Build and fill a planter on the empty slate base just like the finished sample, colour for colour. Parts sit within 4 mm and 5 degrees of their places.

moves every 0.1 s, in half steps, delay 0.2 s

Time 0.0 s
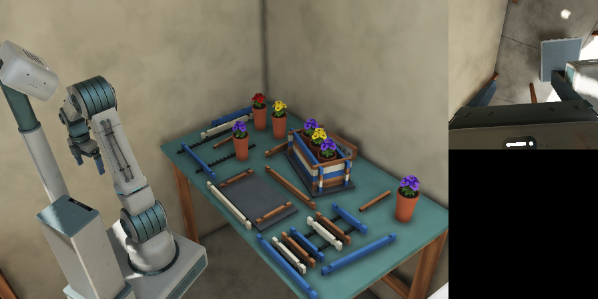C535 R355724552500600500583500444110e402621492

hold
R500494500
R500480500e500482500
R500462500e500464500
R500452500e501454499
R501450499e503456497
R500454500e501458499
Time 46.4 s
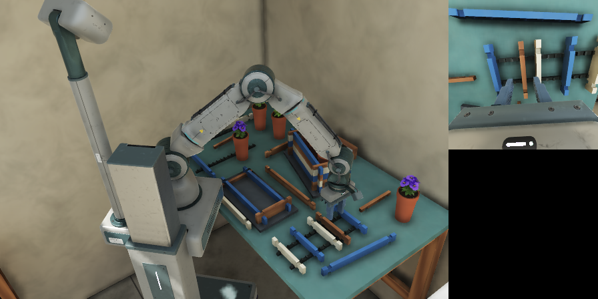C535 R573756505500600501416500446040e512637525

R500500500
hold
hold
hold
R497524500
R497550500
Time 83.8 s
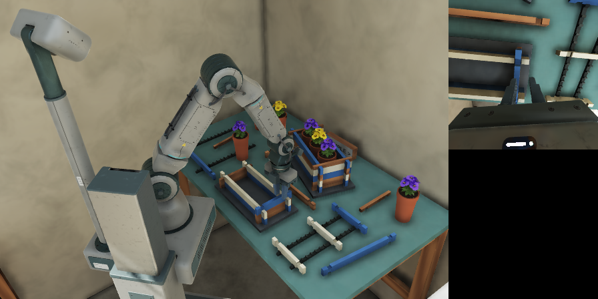C535 R530752528500600500570500429024e487620506

R557500488501462499500
R559500487501460499500
R560500489500460500500
R559502490500462500500
R560502489501462499500
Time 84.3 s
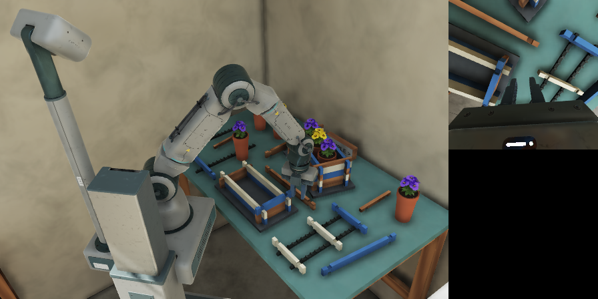C535 R546752525500600500591500458024e495625500

R560500489501462499505
R559500487500462500500
R559500490500462500500
R559500490501462499497
R557500488500462497500
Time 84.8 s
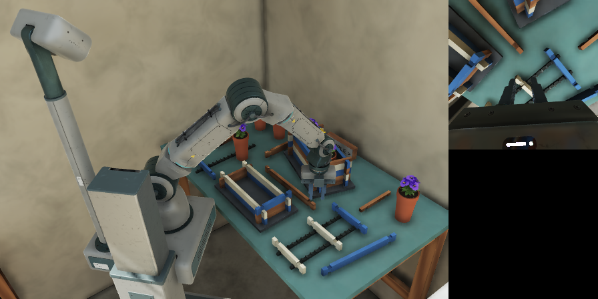C535 R561752522499600500600501492029e503633494

R557500488499462499500
R559502490500462500500
R560502489500462500500
R559502487501462499500
R551508491501464499500
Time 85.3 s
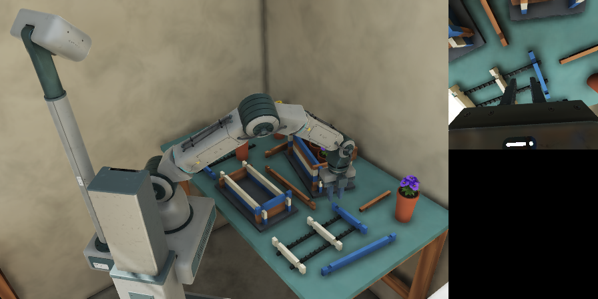C535 R577752519499600500596501527026e510643489

R541514492500470500500
R526518496500478500500
R513518499500484497500
R504510499500492497500
hold
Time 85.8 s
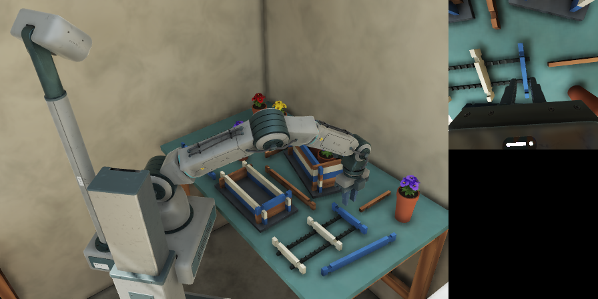C535 R587755517499600500586501552026e517654487

R500500500
hold
R500504500
R501526499
R501550499e516532496
R501562499
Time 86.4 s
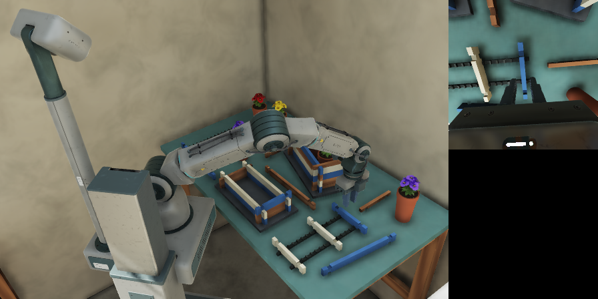C535 R588757517500600500585500553026e518656487

R500560497
R499550499
R500536500
R501522501
R500512500
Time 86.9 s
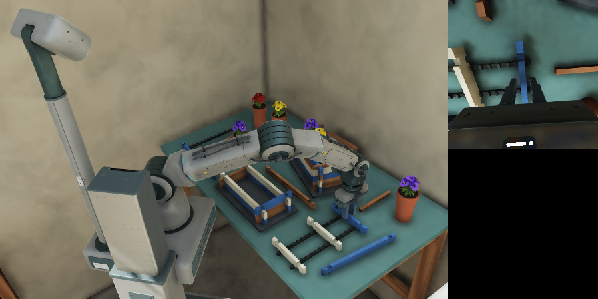C535 R588771517500600500585500553026e521663487

hold
hold
R500500500500500500481
hold
hold
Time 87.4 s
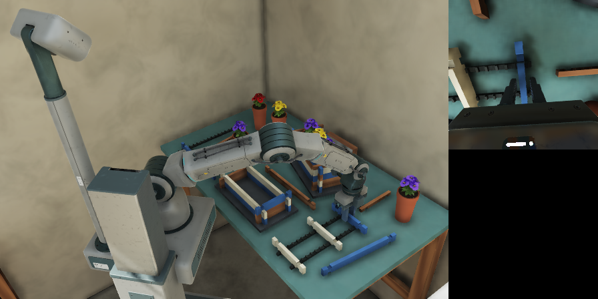C535 R588773517500600500585500553012e522665487

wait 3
R500478500
R500452500
R500426500500504500500
R496414501500510500500
R485406511499520501500
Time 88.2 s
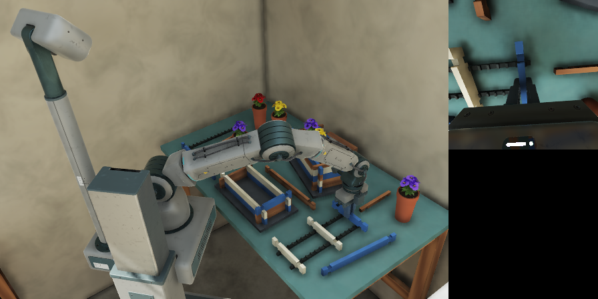C535 R588769517500600500585500553011e521662487

R471404521499530501500
R449416536501534501500
R433432545501536501500e451426515
R418454553499536501500e451432523
R412468558499536501500
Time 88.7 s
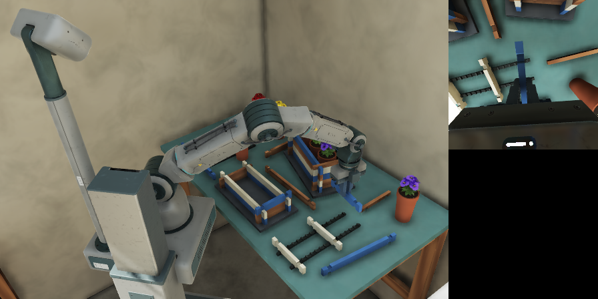C535 R582745521500600500594500535011e512645489

R411482560499536501500
R411490560501536501500
R409496561501536501500
R408498562500536500500
R408498562499534501500
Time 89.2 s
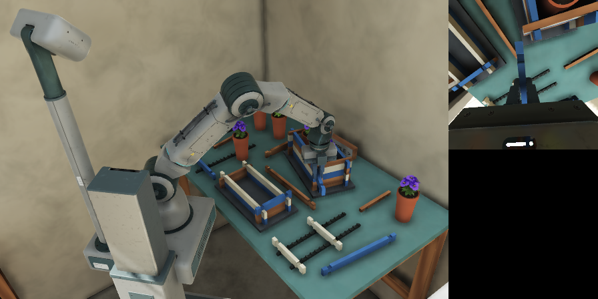C535 R557738537500600500600500500011e496627499

R409498561499534501500
R410500558500536500500
R408500559500536500500
R409498561500536500500e460480536
R409498561500536500500
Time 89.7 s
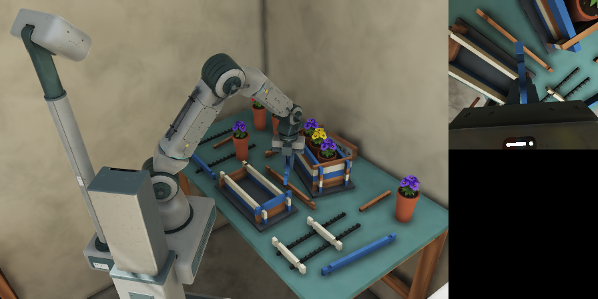C535 R536738552500600500596500471011e487620509

R409500561501536501500
R409502561501536501500
R411504560499536501500
R412512558499536501500
R414528557500536500500
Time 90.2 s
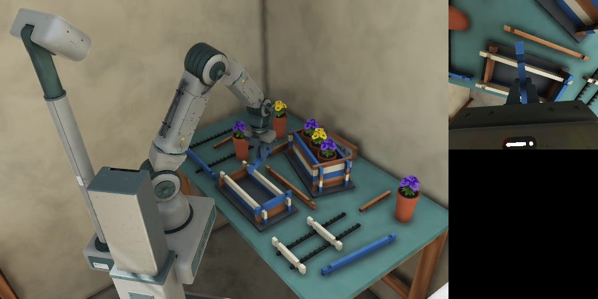C535 R512738568500600500581500442011e476615519

R424546550500534500500
R447560534500530500500
R471566518500526500500
R488552508500516500500
R497534503
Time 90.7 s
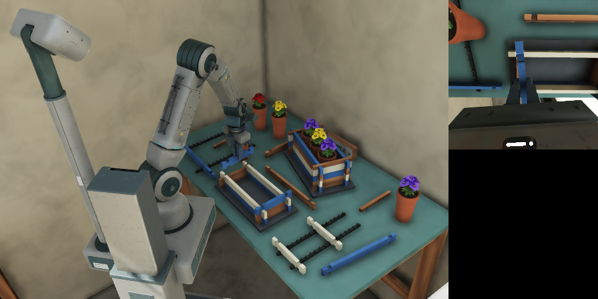C535 R491747581500600499560500420011e470618534

R500516500
hold
hold
hold
R497504503
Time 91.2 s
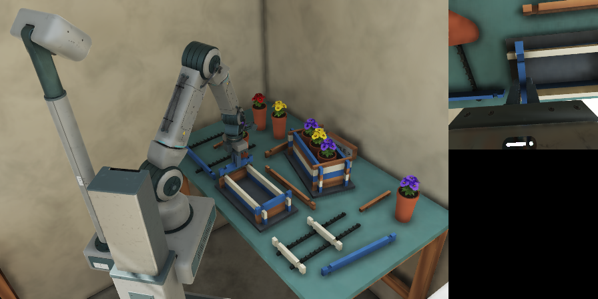C535 R490755582500600499554500416011e471622540

R496508504
R496512504e508508503
R499514501e511510503
R500516500e510510508
R500516500e505508509
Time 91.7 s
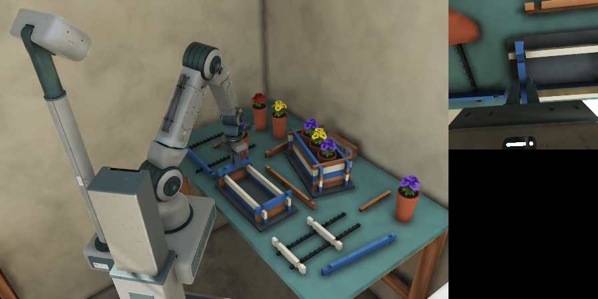C535 R489757583500600500554500416011e472623541

R500516500e504508510
R501514499
R500510500
R499504499
hold
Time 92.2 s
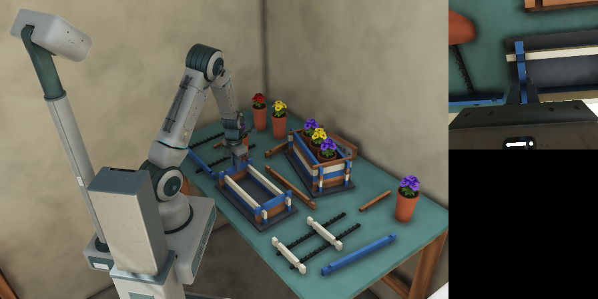C535 R489761583500600500554500416011e474625543

hold
R500500500500500500500
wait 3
R500500500500500500514
R500500500500500500513
hold
hold
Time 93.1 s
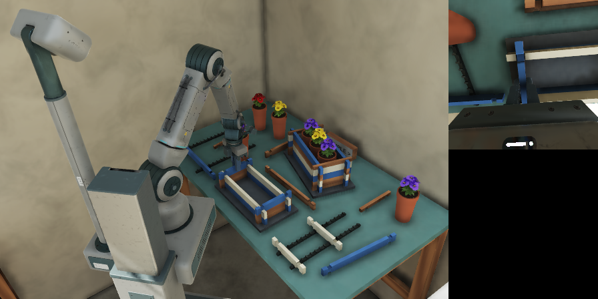C535 R489761583500600500554500416025e474625543

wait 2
R500480500
R500458500
R504434504500498500500
R512422513500496500500
R527416530500496500500
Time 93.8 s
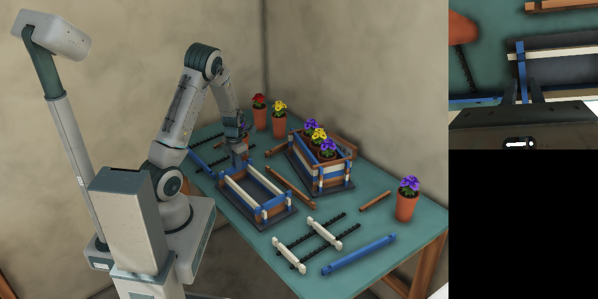C535 R489757583500600500554500416024e472623541

R538420541500496500500
R550432557499494501500
R559446565499494501500
R566462572500494500500
R569472575500494500504
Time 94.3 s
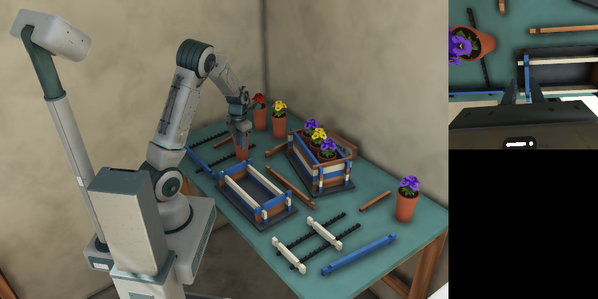C535 R497736591500600500557500418024e469618533

R570484577500496500500
R573490580501496499500e548556543
R573496580501494499500
R571498578
R571502578500494500500
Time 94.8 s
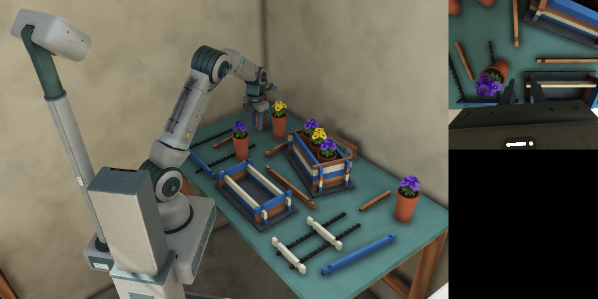C535 R515729611500600499561500421028e479629543

R570502580501494499503
R565502574501496499503
R557500562501496499503
R542500549501496499494
R531500534
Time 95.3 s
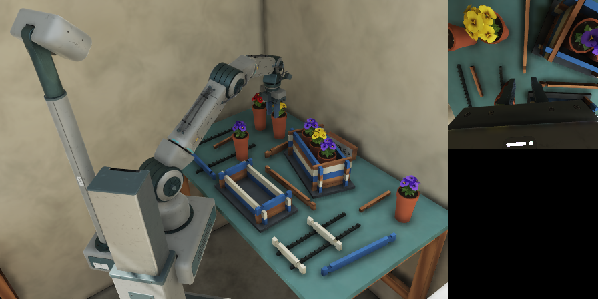C535 R533729631500600499564500423031e489651558

R516498518
hold
R501498501
hold
hold
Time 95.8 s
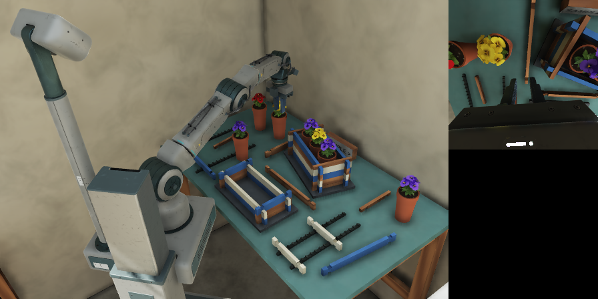C535 R539729638500600500566500425025e490667566

hold
hold
B504500498
B515500491
B531499481
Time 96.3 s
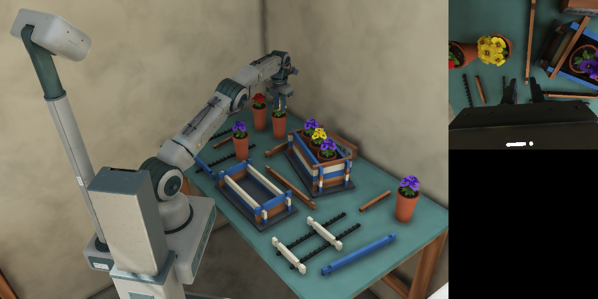C535 R539729639500600500566500425025e490667566

B545499472
R504504502 B554498468
R501502499 B557498467
B555498468
B546499474
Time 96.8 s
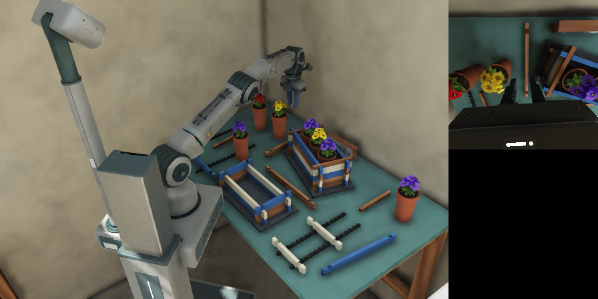C535 R558729648500600500559500419025e501667578

B532499482
R496496498 B515500491
hold
hold
hold
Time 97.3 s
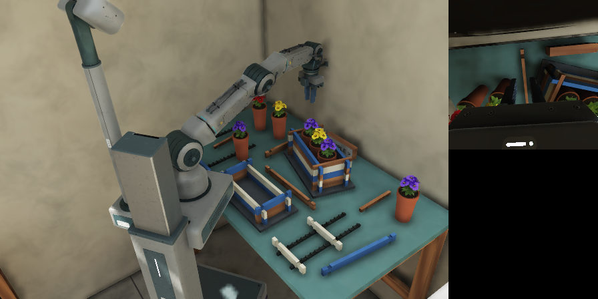C535 R574729655500600500553500415025e514667591

hold
hold
hold
R501522499
R503546497
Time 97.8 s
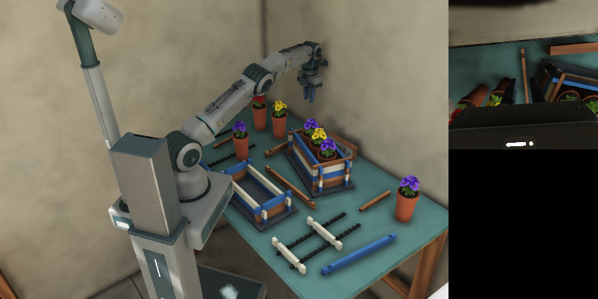C535 R574729655500600500553500415025e514667591

R502570496
R501580499
R500586497
R500580500
R500562500
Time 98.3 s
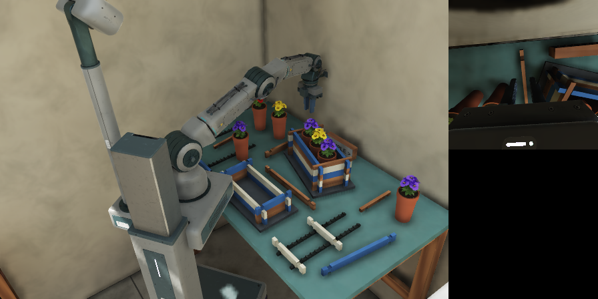C535 R574744655500600500553500415025e515671590

R499544501
R500522500
R499506501
hold
hold
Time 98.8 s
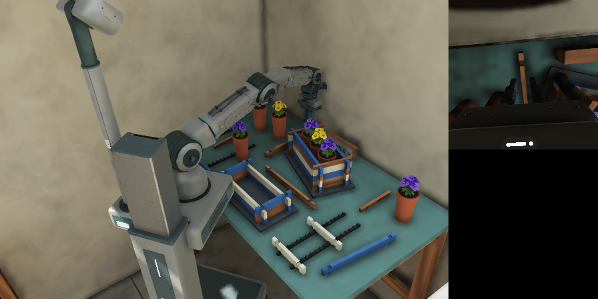C535 R574756655500600500553500415025e517677591

R499528499
R499556499
R499572499
R500566500
R499552499
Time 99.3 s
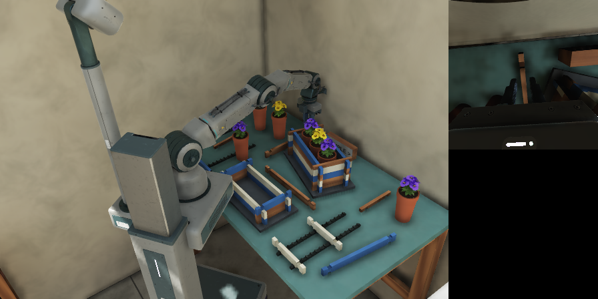C535 R574764655500600500553500415025e517680592

R500538500
R500524500
R500514500
hold
R500500500
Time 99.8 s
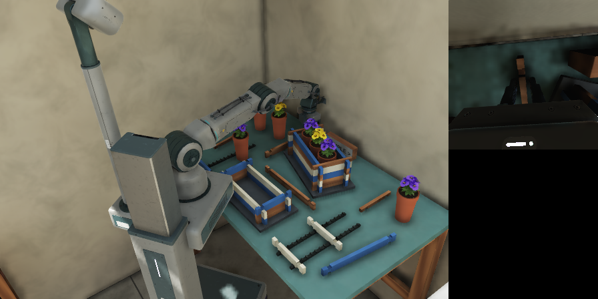C535 R574775655500600500553500415025e518688593

R500500500500500500481
hold
hold
hold
hold
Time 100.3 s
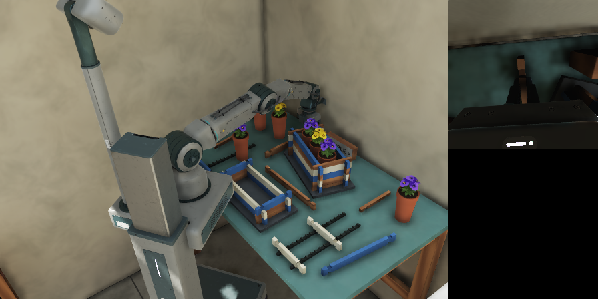C535 R574775655500600500553500415011e518688593

hold
R500476500
R501450499
R499422496
R496410493
R494398487
R491392481
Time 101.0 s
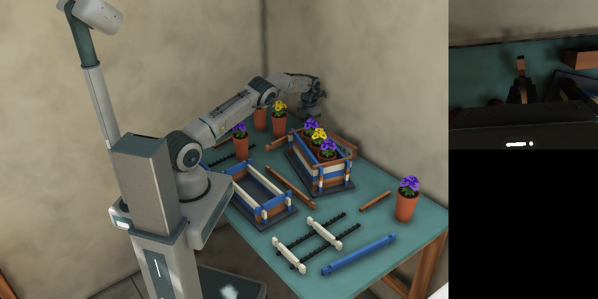C535 R574764654501600500553500415011e517681592

R487390474e492412464
R483394467499502501500
R481404458500512503500
R478416455500524503500
R477428451499534501500
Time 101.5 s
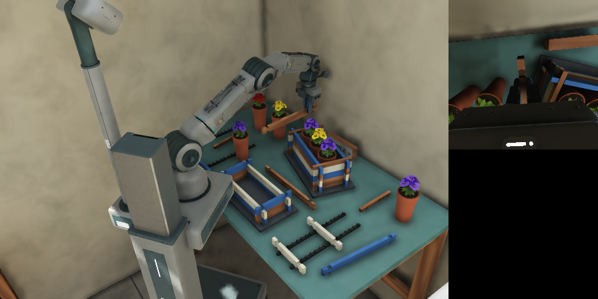C535 R571736648500600500552500415011e515659585

R477436448500538500500
R473444444500538500500
R470450438499538501500
R470456435499540501500
R469460433499540501500
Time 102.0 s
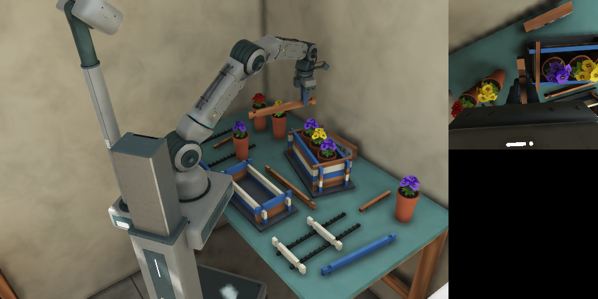C535 R564719634500600501523501403011e507638574

R466466431499540501500
R464472428499540501500
R465478426499540501500
R465482426500538500500
R464486425500538500500
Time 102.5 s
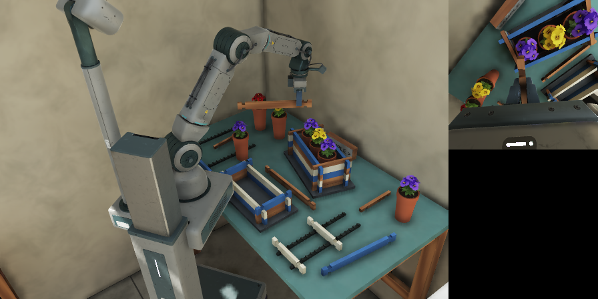C535 R556710616500600500487500401011e495622563

R464490425499538501500
R465494423499540501500
R465500423499540501500
R464508425500540500500
R465520429500538500500
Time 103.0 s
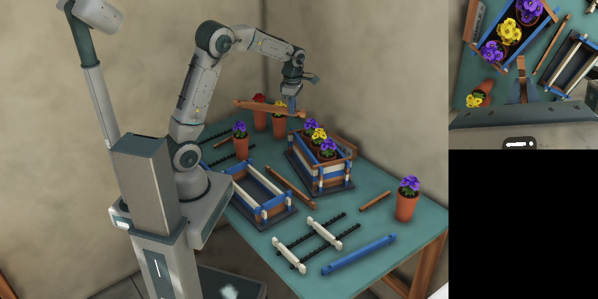C535 R547708596500600500453500412011e482612553

R469538439500538500500
R475554449499538501500
R482560465499536501500
R490558480500530500500e521508502
R495548491500524500500
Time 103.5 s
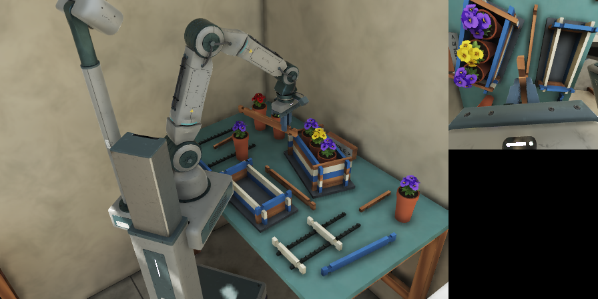C535 R539717580500600500425500434011e475608547

R499534496500516500500
R500516500500508500500
hold
hold
B499500501
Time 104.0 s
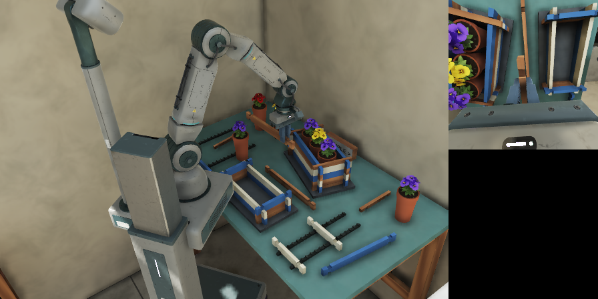C535 R538726578500600500415500447011e480610548

R500500500 B491500501
B476500501
B460500501
B449500501
B446500501
B449500501
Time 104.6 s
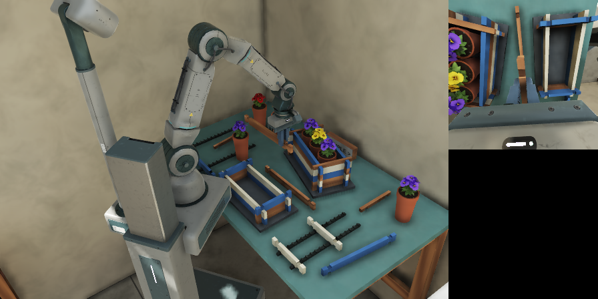C535 R535726570500600499416499446011e476610540

B458500501
B473500501
hold
hold
hold
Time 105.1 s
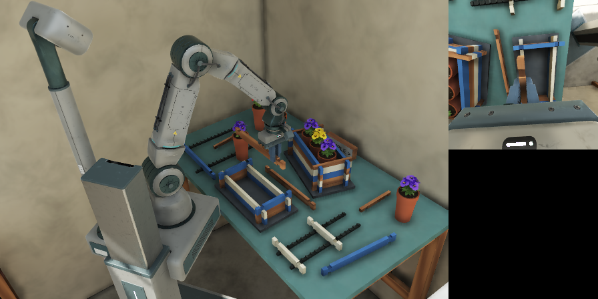C535 R525726548500600500416500446011e467610519

hold
hold
hold
R501520501 B500500500
R501544501
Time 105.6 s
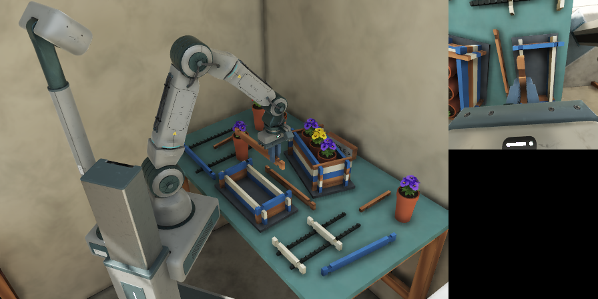C535 R526726548500600500416500446011e467610519

R501568501
R501580501
R500580500
R499572499
R499552499
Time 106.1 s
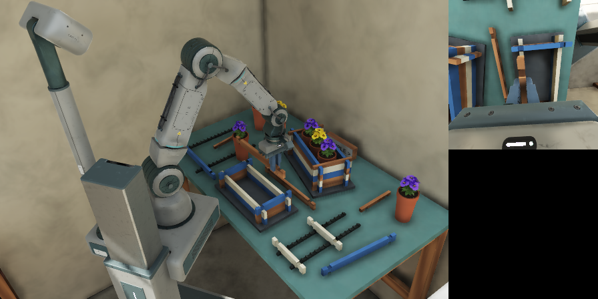C535 R526739549500600500416499446011e475614523

R499534499
hold
R500504500
hold
hold
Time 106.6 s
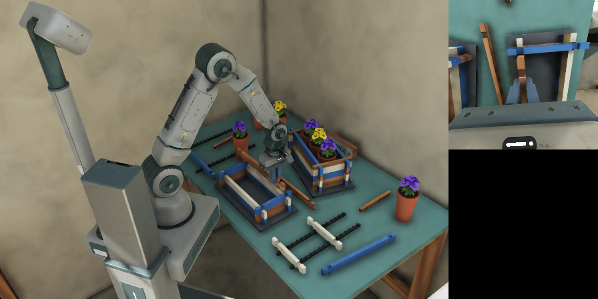C535 R526751549500600500416500446011e483620527

R500504500500502500500
R501508501
R501514501
R500516500
R499516499
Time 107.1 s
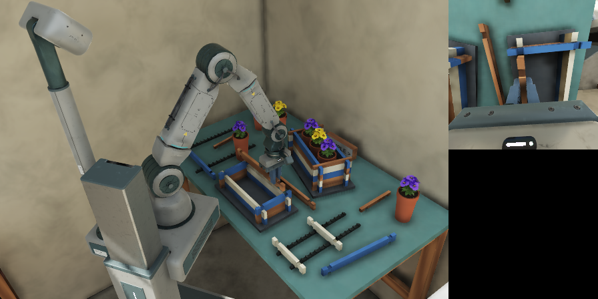C535 R526753549500600500415500447011e483620528

R500514500
R500514500
R500516500
hold
R499506501
